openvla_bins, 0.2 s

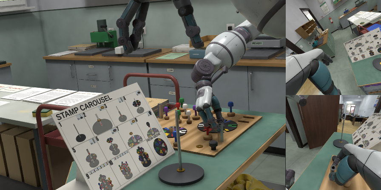R 292 122 1515, 46 88 -6, -60 26 -76, 5, tips 21 40 152, 24 77 154, 8 53 89. L 41 -109 815, 10 96 25, 93 0 -38, 119, tips 21 14 152, 30 -130 154, 6 -130 154. Base. Camera 590, -10 -96 -25

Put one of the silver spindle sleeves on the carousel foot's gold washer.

125 105 122 128 128 128 0 128 128 128 128 127 128 128 128 125 128 128 128 128 128 128 255 128 128 128 128 128 128 128 128 128 128 128 128
